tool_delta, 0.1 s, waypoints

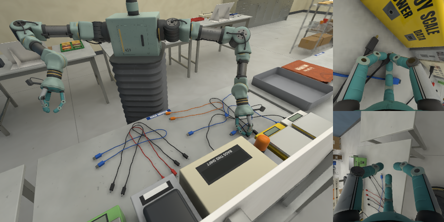R -560 446 585, -6 67 -74, 5 74 67, 27, tips 0 -21 146, 19 11 147, -18 11 147. L 403 654 595, 8 70 -70, 8 -71 -70, 10, tips 0 11 147, 13 -5 146, -13 -5 146. Base. Camera 670, -3 63 77, 100 4 0

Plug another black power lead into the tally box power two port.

R500500500500500500500 L500501499500501500492t500484490i477511485m523511485 B500500500
